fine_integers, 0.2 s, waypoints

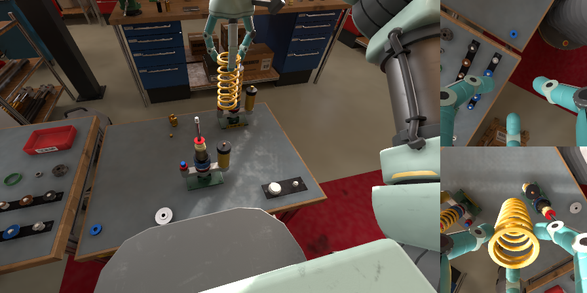R 533 -141 1161, 0 0 -100, -34 94 0, 53, tips 0 -33 146, 30 17 146, -31 17 146. L 334 379 1130, 0 0 -100, -49 -87 0, 52, tips 0 34 147, 29 -17 147, -29 -17 146. Base. Head -13 50. Camera 101 -16 1363, 62 -15 -77, -23 -97 0
53256,-14142,116108,-5439,30930,-14,5271,0,-3343,14625,2993,1651,14597,-3104,1714,14634,33381,37911,112986,30353,-8021,44,5167,0,3408,14677,2928,-1664,14663,-2915,-1700,14634,0,0,0,-2310,8716

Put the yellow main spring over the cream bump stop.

48427,-5693,119708,-5432,30915,-19,3781,0,-2505,14379,1774,1055,14173,-1788,1006,14194,33365,37908,112991,30391,-8148,6,5155,0,3415,14675,2941,-1663,14657,-2929,-1699,14631,-1,-10,12,-2306,8716
